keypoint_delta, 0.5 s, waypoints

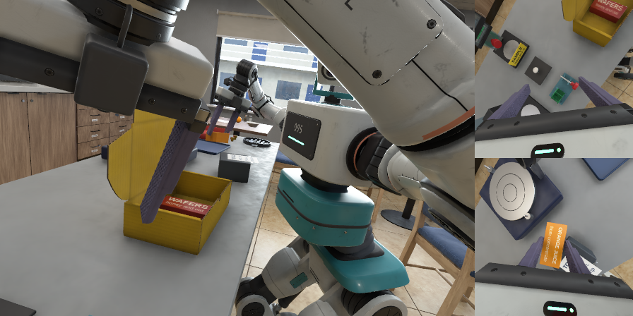R -51 176 971, -29 96 -3, 86 27 43, 54. L -134 121 217, -33 92 21, 84 18 51, 128. Base. Camera 319, 4 25 97, 99 -14 0

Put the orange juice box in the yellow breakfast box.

R506489319517504481474495506 L500500500500500500500500500 B500500500
